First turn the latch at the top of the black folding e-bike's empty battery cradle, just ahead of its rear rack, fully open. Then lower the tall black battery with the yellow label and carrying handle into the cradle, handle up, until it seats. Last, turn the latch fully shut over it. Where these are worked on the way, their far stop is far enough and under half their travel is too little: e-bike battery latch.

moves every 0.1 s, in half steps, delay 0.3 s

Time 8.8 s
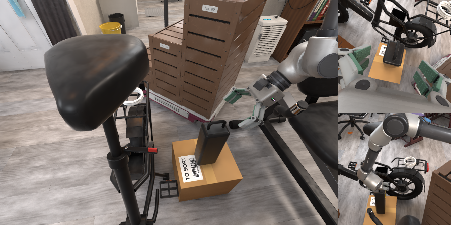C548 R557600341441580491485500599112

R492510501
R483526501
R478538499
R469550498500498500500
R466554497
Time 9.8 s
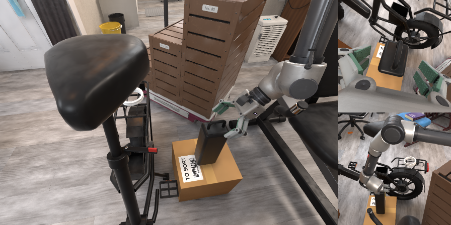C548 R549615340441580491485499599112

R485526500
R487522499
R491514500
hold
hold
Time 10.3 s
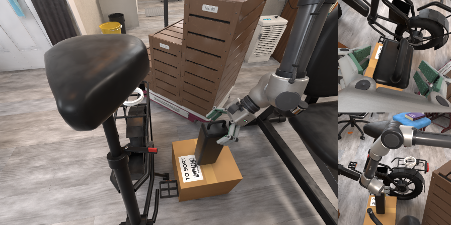C548 R544623340440580491484500599112

R501496502
R501498502500498500460
R499498503500500500460
R498496501500500500460
hold
hold
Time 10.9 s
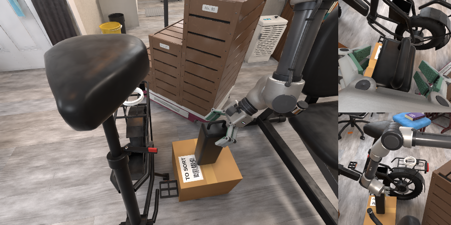C548 R544625339441580490484500599112

R501496502500500500460
R501496502500500500460
R501496502500500500490
R501496502500500500490
R501496502500500500490
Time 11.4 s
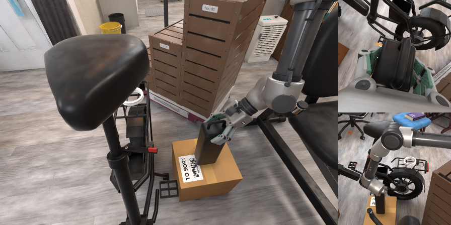C548 R544625339441580490484500599076

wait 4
R501488502
R501478502500498500500
R500474500498492501500
R500472500500486500490
R502472499500478500490
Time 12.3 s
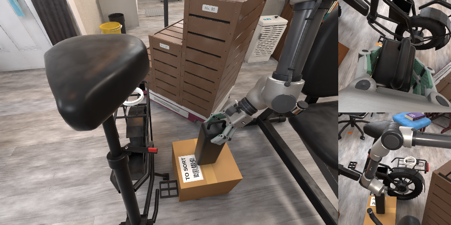C548 R544625339441580491484500599075

R503476501501470502490
R505468502499464503500
R506472504501464502500
R503476503503464501500
R502484504502464504500
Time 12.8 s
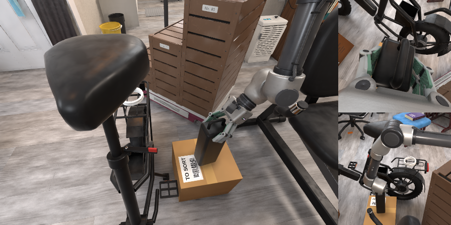C548 R543623339443580480468501595074

R502484504502464504500
R503486503501464502500
R502488504502468504500
R502488504502474504500
R502492506502484504500
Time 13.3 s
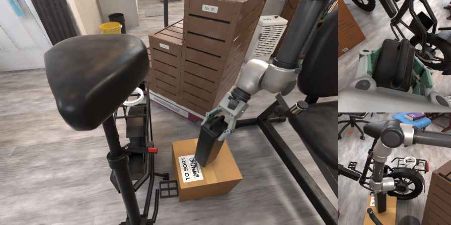C548 R544621339453580462439501579074

R502494504500492500500
R501494502
R499506503500498500523
R499502503501500502500
hold
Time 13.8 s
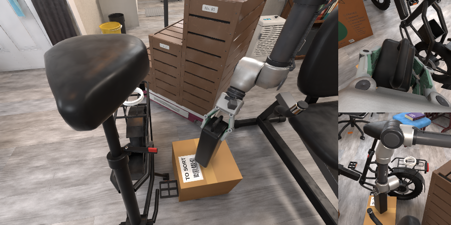C548 R544623339461580455424500565074

hold
hold
hold
hold
R501498502496500502500
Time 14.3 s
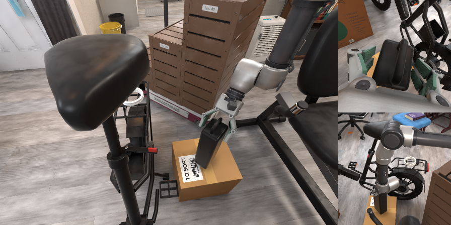C548 R544623339461580454424500565097

R501498502492500506500
R502498504486500513500
R502498504481500517500
R502500506476500521500
R502498506474500525500
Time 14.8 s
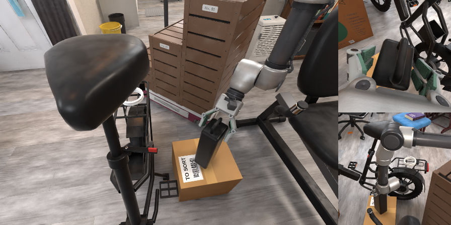C548 R544624339459578453424500565097

R502498506474500525500
R502498506475500522500
R502498506481500517500
R502498504488500512500
hold
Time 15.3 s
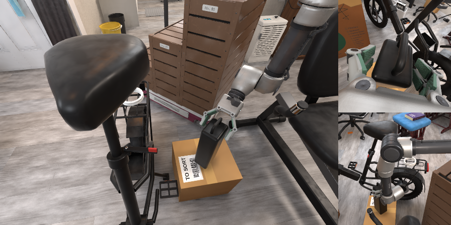C548 R544624340448559439424500565097

hold
hold
R500496500500500500460
R500496500500500500460
R500496500500500500460
R499496503
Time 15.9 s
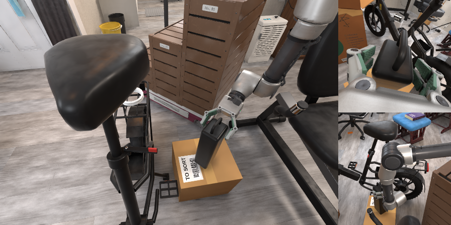C548 R545625340443549434424500565097

R499496503500500500460
R499496503500500500460
R499496503500500500490
R499490503500500500490
R499480503500500500490
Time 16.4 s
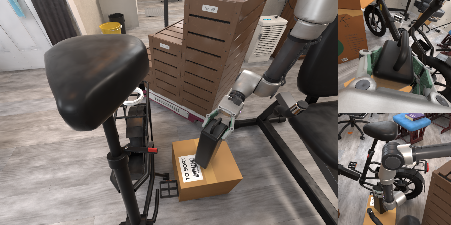C548 R545624340443549434424500565074

R499460503
R500438500
R502428499
R503424501
R501436502
R501454502
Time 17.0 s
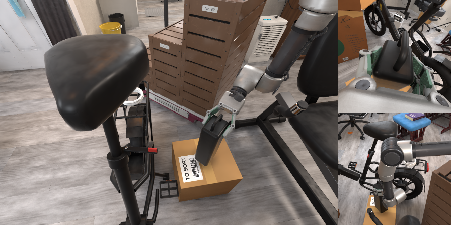C548 R544618340444551435424499565074

hold
R501484502496500502500
hold
hold
hold
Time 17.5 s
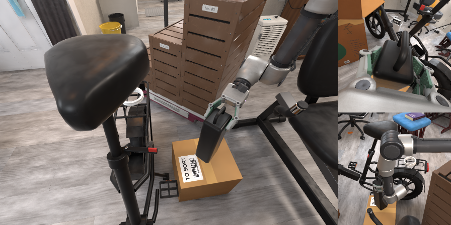C548 R544610340443550434424499565074

hold
R499480503497498503500
R496472502498494505500
R487456499499488507500
R479440496500484509500
R469422494498478512500
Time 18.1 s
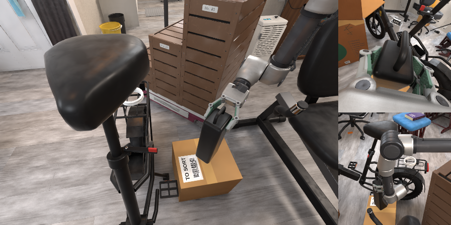C548 R544609340444549434424500565074

R464408492498474516500
R459398491498470516500
R456392493499468518500
R455392491499466518500
R450398491498468520500
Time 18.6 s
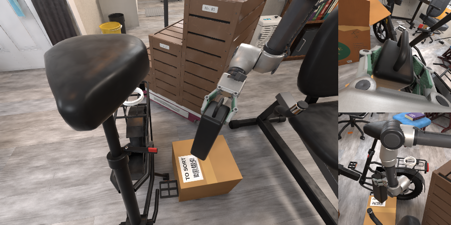C548 R539596338453546425414494550074

R435420491498470525500
R420446491495474528500
R406472490496478530500
R405486491496480530500
R411496495496484526500
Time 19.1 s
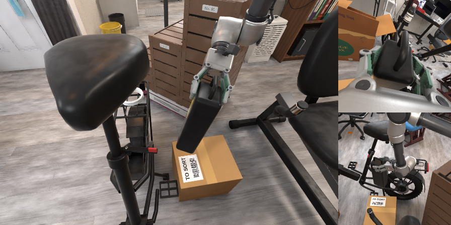C548 R527573335471542414405481523074

R421504499496488521500
R433516501498492516500
R435522502498494512500
R436528504498496510500
R436526504495496509500
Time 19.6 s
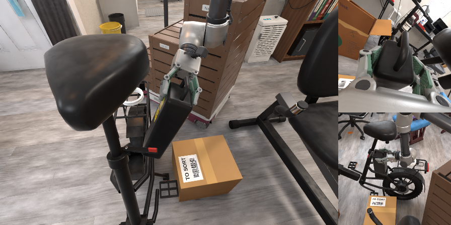C548 R505573331479534409408463508074

R442520503497496508500
R449512503497496503500
R459500500496494500500
R463494501494494496500
R467490499496494495500
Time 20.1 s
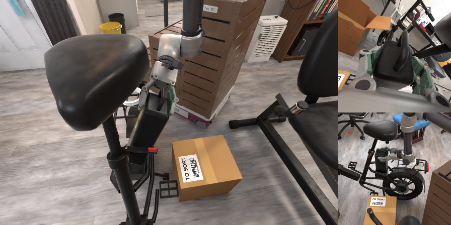C548 R489582331483534407408461503074

R467486499495494493500
R469486498495492493500
R470486500495492493500
R475488502495496498500
R483486501494498501500
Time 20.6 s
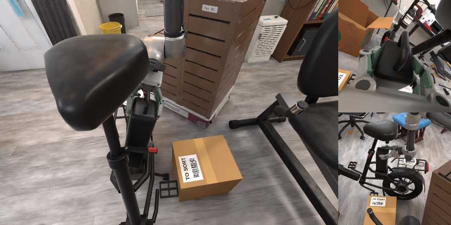C548 R480584329492535407405470497074

R492488501
hold
R498488505495500504500
hold
hold
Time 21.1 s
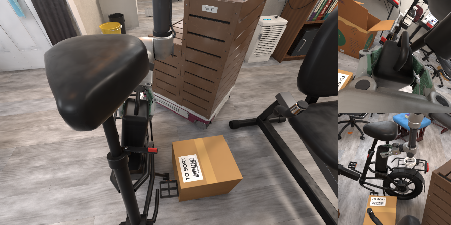C548 R476584329499535406403477492074

R499488503493500505500
R496492502
R494496502494500502500
R494498502
R495500504496500502500
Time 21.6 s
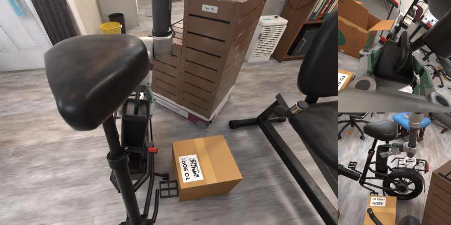C548 R475584329499535406403476493074

R494500502496500502500
R493498503
R493496505496500502500
R497494508497500499500
R498494512498500496500
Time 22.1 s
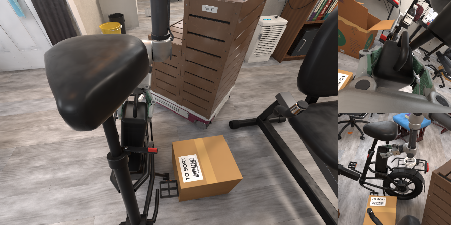C548 R474587328500535406403478492074

R499490513498500496500
R498490510497500499500
R495494504497500499500
R494496501499500498500
R491498500499500498500
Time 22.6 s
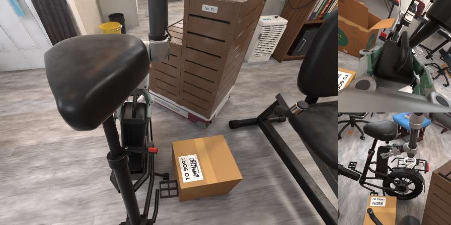C548 R473589330501537407402482492074

R491498500499500498500
R491496500499500498500
R492496501499500498500
R492496501499500498500
R491496500499500498500
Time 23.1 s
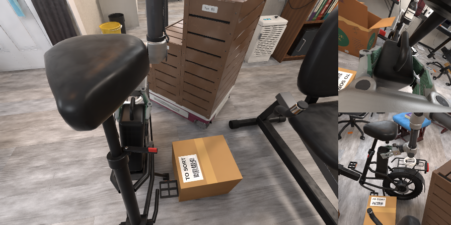C548 R472590329502538408402485491074

R493494499499500498500
R493494499499500498500
R491496500499500498500
R491496500499500498500
R493496499499500498500
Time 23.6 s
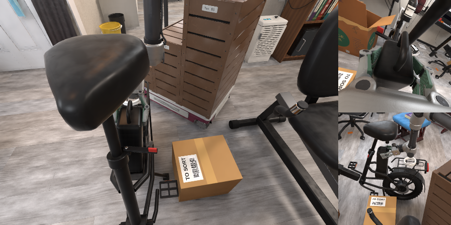C548 R470592328503540408401488491074

R495496498499500498500
R493496499499500498500
R493496499
R493496499499500498500
R495496498
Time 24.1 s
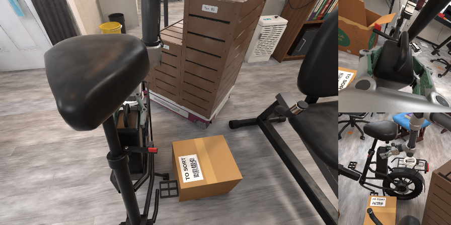C548 R468595326504542409401491491074

R493494499499500498500
R493496499
R493496499499500498500
R496496500
R494496501499500498500
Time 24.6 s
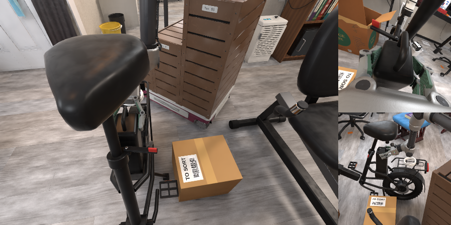C548 R467597325505544410401494491074

R493494499499500498500
R492494497501500497500
R493496499499500498500
R493496499498500496500
R493496499
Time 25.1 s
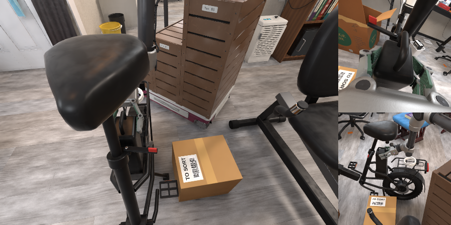C548 R465599323507545411401496491074

R494496501500500500500
R494496501500500500500
R496498502
R499498503
R500500504
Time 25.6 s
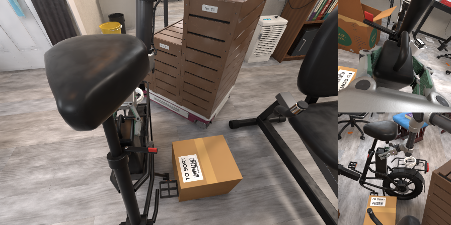C548 R464601322508547412400498490074

R500504504
R501510506
R503514507
R500488504
R503488507
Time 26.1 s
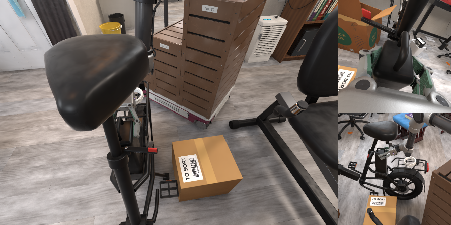C548 R463602321508548412400500490074

hold
hold
hold
hold
R500488504496500502500
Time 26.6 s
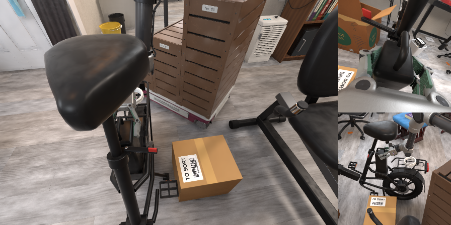C548 R463603321508547412400499491074

hold
hold
hold
R500488504496500502525
R500496500500500500500
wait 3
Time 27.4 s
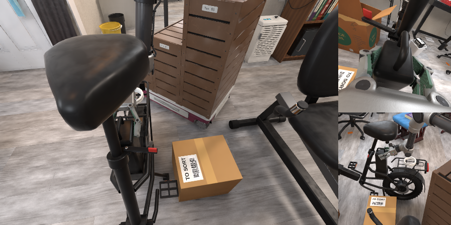C548 R463603322508547412400499491074

hold
R500500504
hold
hold
hold
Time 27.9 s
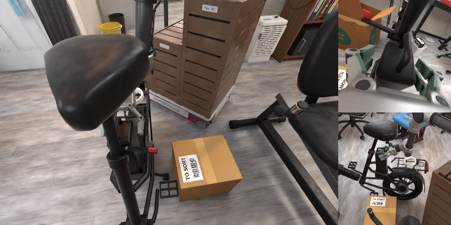C548 R463602321508547412400499491099

R501494508501500497500
R502488519
R500480535
R498472551
R497464564
R500462570
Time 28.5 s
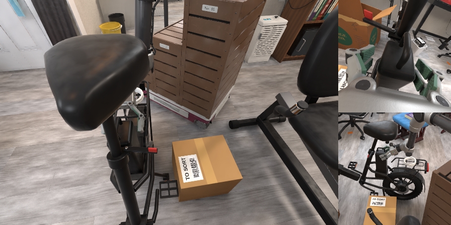C548 R463601324508548412400500491099

R508464564500504500500
R519470549500510500460
R541476524497520499460
R563482503497528497460
R576486493496534500500
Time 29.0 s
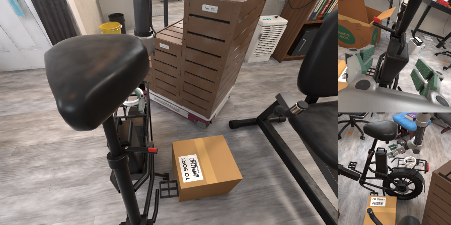C548 R463593339506548412400500493099

R576486489496538500460
R578488488496540500460
R580488487496540500460
R576490485496538502460
R570490474496538502460
